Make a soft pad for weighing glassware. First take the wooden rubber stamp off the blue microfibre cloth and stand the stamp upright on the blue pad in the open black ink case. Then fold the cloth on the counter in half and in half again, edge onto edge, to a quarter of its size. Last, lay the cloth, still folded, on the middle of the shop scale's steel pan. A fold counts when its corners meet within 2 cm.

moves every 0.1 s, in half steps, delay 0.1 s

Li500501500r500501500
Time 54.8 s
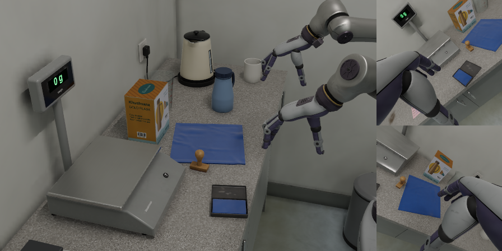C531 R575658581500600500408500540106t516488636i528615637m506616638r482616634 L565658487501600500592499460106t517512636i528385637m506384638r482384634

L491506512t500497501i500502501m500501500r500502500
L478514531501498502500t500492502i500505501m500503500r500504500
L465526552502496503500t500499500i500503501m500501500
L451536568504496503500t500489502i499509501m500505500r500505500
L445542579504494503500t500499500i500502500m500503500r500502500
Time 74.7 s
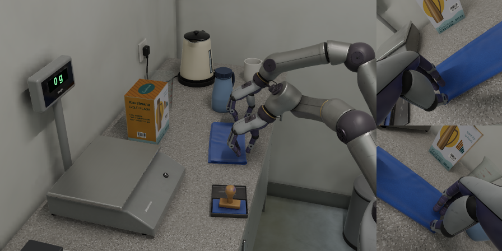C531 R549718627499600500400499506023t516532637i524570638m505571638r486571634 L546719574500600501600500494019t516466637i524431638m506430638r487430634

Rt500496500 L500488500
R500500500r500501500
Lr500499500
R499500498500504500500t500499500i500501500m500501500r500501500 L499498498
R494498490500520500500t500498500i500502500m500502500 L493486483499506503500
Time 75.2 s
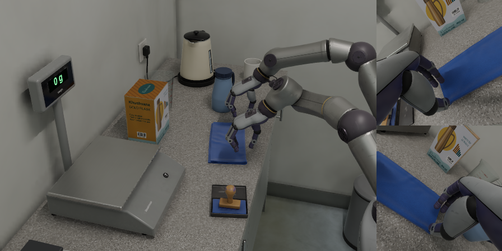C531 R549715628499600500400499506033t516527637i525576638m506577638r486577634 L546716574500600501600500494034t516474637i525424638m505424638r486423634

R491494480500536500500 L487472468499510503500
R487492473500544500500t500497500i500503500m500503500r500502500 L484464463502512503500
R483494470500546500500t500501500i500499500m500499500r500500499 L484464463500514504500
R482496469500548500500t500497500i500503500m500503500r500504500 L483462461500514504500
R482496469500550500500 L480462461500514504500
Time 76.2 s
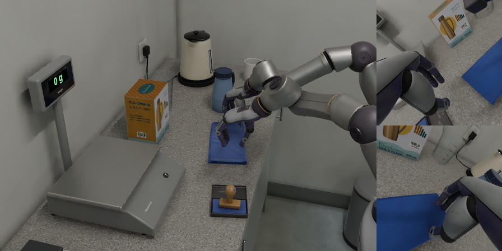C531 R541714613500600500440500580046t516521637i525583638m505583638r485583634 L534699552491600503594509468034t516474637i525424638m505424638r486423634

R481512465500556500500 L461490421504522507500
R480514468500556500500 L461494421504520507500
R481516470502556499500 L461492421504520507500
R483516473501552497500 L464492426504520507500
R487514477499540498500 L471496440503516505500
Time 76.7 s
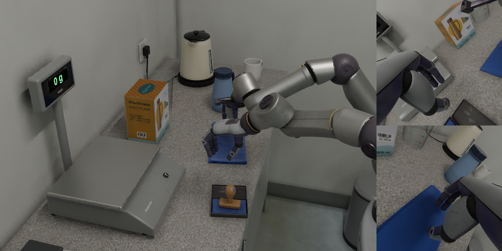C531 R535717604500600501490499599046t516520637i525583638m506584638r485584634 L523696531485598509585517451034t516474637i525424638m506424638r486423634

R492510486500526500500 L481498462502508503500
R496506493 L490498483501504502500
hold
hold
hold
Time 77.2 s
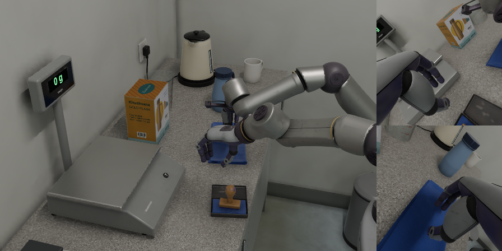C531 R534719602500600501506499600046t516520637i525583638m506584638r485584634 L520695524483598511581520445034t516474637i525424638m506424638r486423634

R504514503500502500500
R507530505500504500500
R508536507
R510536506498502501500
R507526505
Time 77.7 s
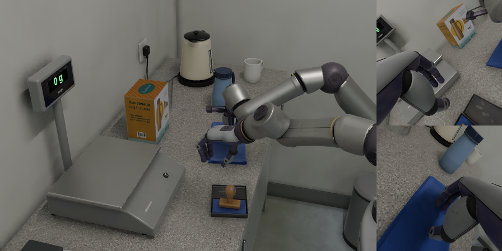C531 R535725603500600501508499600046t516520637i525583638m506584638r485584634 L520695524483598511581520446034t516474637i525424638m506424638r486423634

R504514503500502500500
R500508500
R499510498t501504500i500498500m500497500r500498500
Rt501506500i500495500m500495500r500495500
R500508500m500495500
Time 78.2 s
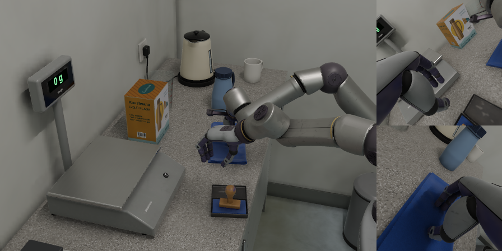C531 R536728603500600501509500600044t516521637i525582638m506582638r485583634 L520695524483598511581520446034t516474637i525424638m505424638r486423634

Rt500505500i500495500m500495500r500495500
Rt500506499m500499500r501494500
R499510498t501519496i499490498m500495499
Rt503530490i499483495m500491497r500495500
Rt503531489i498481495m500489497
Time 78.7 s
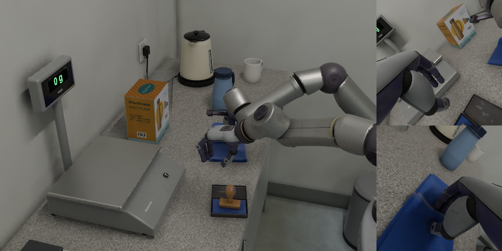C531 R536728603500600501509499600023t517535635i524573637m506576637r486574634 L520695524483598511581520446034t516474637i525424638m506424638r486423634

Ri499486496m500491498r500496500
Rt502516494i499488496r500497500
R502508499t502517493i499486496m500494499r500496500
Rt502518492i499485495m500494498r500496500
R501510497t502518492m500493498
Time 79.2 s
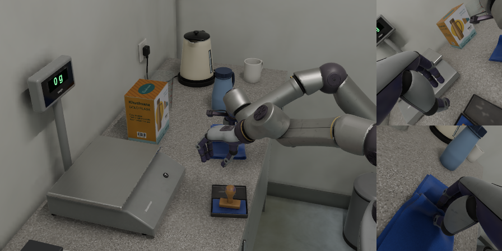C531 R536729603499600501509499600004t518547632i524567636m505568636r487569634 L520695524483598511581520446034t516474637i525424638m505424638r486423634

Rt502519491i499484494m500493498r500497500
Rm500493498
Rm500493498r500498500
hold
Rt502520491i499483494
Rm500493497r500499500
hold
Rm500492498r500499500
Ri499482494r500499500
hold
R500498500500500500500t502521491m500492497r500499500
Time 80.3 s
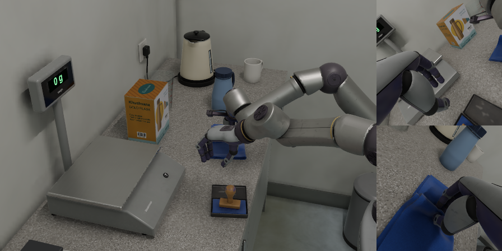C531 R536729603499600501509499600003t518547633i524567637m505566637r487564634 L520695524483598511581520446034t516474637i525424638m505424638r486423634

R501482497499500498500t503522490i499482493m500491497r500498500
R502464495496500497500
R500442496t503523490i498481493r500498500
R498430497499498498500m500491496
R497424499502492499500t503523489
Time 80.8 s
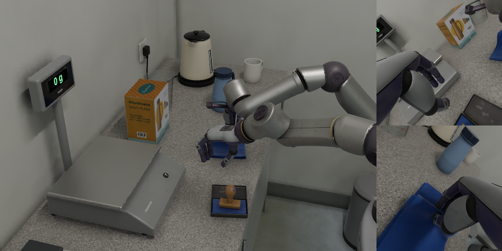C531 R536719603500600500509500600003t518547634i524567638m505566637r487562634 L520695524483598511581520446034t516474637i525424638m506424638r486423634

R494420501503486501500t503524489i498480492m500490496r500499500
R486418503504484500500
R477422504504482500500r500499500
R467442502508470502500i498479492m500489495r500499500
R461462504511458503500t502524488
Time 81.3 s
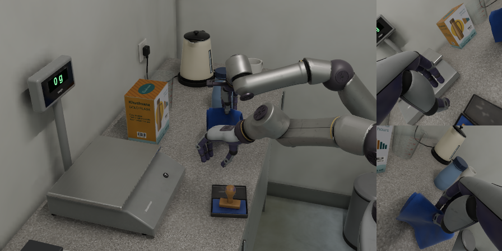C531 R532698603500600503494497600002t518547634i524567638m506566638r487561634 L520695524483598511582520446034t516474637i525424638m505424638r486423634

R452478504512452505500
R446488505511450508500r500499500
R442492507512448509500
R442494507512448509500i498478491
R444494506511450508500
